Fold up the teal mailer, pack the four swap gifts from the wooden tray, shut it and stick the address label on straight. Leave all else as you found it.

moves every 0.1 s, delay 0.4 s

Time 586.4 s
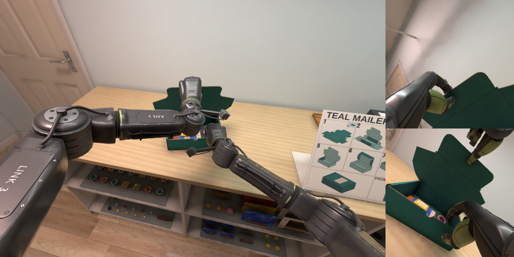C542 R515633381496586550495450586030t515525624i524571625m506571625r490540566l479539559e578610287 L500585401499553585501585447000t516458622i521445624m509446625r490457556l478459551e434561312 E500541

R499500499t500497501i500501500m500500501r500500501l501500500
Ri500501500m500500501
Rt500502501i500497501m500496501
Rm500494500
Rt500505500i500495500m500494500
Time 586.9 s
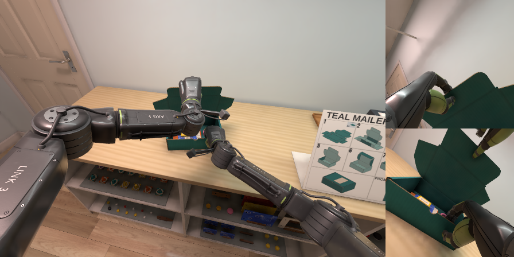C542 R515637383496587550495450586024t515528624i524567625m506568625r490540566l479539560e576612287 L500585401499553585501585447000t516458622i521445624m509446625r490457556l478459551e434561312 E500541

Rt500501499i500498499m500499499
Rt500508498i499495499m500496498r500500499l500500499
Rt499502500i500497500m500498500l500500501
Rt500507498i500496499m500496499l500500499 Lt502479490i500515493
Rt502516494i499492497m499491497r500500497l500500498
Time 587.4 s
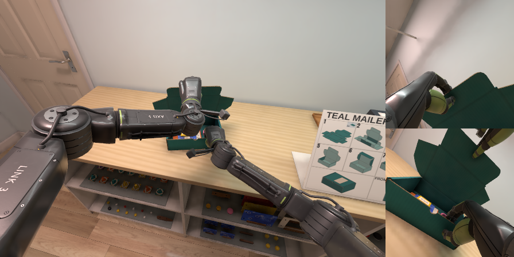C542 R515637383496586550495450586017t516531625i524564626m506562626r490540566l479539559e576612287 L500585401499553585501585447000t515458622i521445624m507446625r490457556l478459551e434561312 E500541

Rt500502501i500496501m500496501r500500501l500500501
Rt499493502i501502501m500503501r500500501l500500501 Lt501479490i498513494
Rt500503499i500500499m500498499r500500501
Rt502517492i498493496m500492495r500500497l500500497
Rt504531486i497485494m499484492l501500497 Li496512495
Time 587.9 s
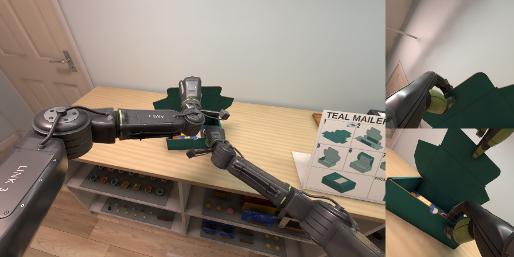C542 R515637383496586550495450586002t516540622i523557624m506556624r490540565l479539558e576612287 L499585401499553585501585447000t516458622i523445624m507446625r490457556l478459551e434561312 E500541

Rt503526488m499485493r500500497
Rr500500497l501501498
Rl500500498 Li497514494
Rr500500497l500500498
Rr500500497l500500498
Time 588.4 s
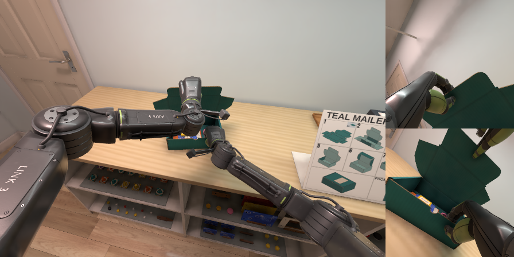C542 R515638383496587550495450586000t515542622i523555624m506555624r490540563l479539557e576612287 L500585401499553585501585447000t516458622i525445624m507446625r490457556l478459551e434561312 E500541

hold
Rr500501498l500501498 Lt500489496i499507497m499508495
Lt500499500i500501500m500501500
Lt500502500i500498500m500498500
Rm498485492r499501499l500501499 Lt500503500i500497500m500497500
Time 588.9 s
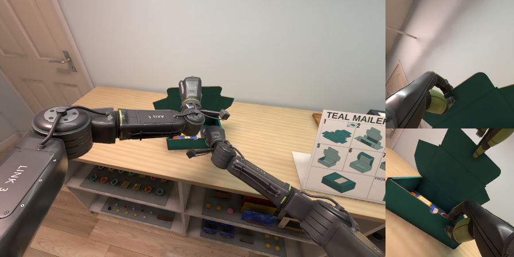C542 R515637383496587550495450586000t515542622i523555624m507554625r491540559l479540553e576611287 L500585401499553585501585447000t516458622i523445625m507446625r490457556l478459551e434561312 E500541

hold
hold
Rm504486492r500501499 L500499498499500500500
R501499498 L500499498497500500500
R501499496500501500500 L500498499495501500500
R500499494500502500500 L500497500495501500500i500501500
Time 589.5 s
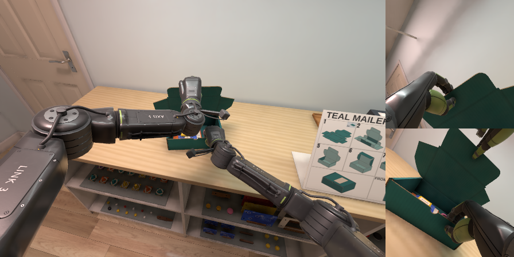C542 R515637383496587550494450586000t514542622i523555624m501554625r490541557l478541552e576611287 L500585401499553585501585447004t516461623i524441625m507442625r490457556l478459551e434561312 E500541

R500499493 L500496499495500500500i500502500
R499498491500501500500 L499496499495500500500
R499498489e502501499 L499497499495500500500t500501500i500501500m500499500r500501502l500501502
R499498488501502500500 L500497499495500500500i500499500
R499498486 L500496499495500500500t500502501r500501504l501501502
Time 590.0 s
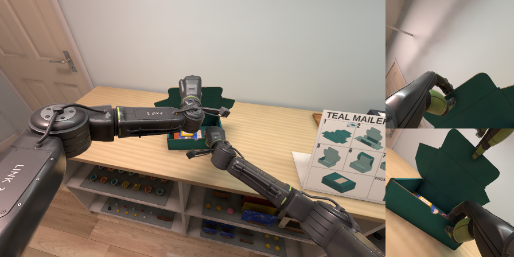C542 R515637382497587550495450587000t514542622i523555624m501554625r490542556l478542551e576612286 L500585401499557582500582443005t516461623i524441625m507442625r490457556l478459551e433559312 E500541

R499498485500501500500 L500495500495500499500t499503501r500501504l501502503
R499498483500501499500 L499495500495500500500i500499500r500501504
R499498481t502524488i498486493m504486491r500501499l500500499 L500495499495500500500r500501503l500501502
R499499479500501500500 L500495499495500500500l500500501
R499499478e504504493 L500495500495500500500r500500501l500500501
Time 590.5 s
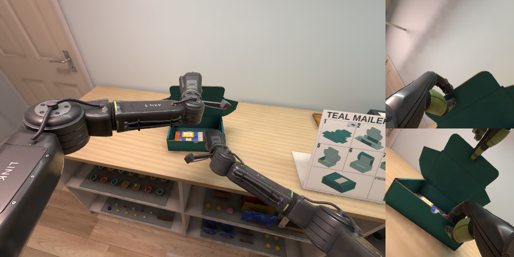C542 R515637377498587550497450586000t514542622i523555624m501553624r490542556l478542551e578614284 L500584401499565576500576435006t516462623i524442625m507441625r490458558l478459553e433557312 E500541

R498499477500501500500i496485493m502487492 L499495500495500500500
R498499476500502500500 L499495500495500500500l500499501
R498499480 L499496500496500500500
Rt500523489m500488493 L499497499
hold
